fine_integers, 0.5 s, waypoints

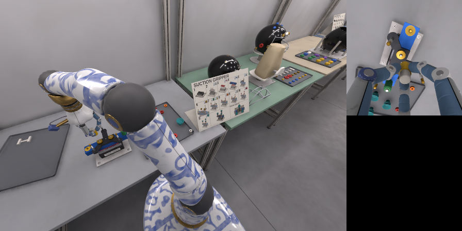R 488 252 185, 0 0 -100, 99 -14 0, 16, tips 0 -15 147, 15 8 146, -14 8 146. Base. Head -30 47. Camera 9 111 657, 59 -34 -73, -50 -87 0
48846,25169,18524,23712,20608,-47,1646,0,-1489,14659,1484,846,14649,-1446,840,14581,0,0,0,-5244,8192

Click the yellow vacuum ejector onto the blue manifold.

47817,31210,14940,25378,18547,37,261,0,-466,14202,129,-45,13906,-227,142,13943,1,31,2,-5199,8227
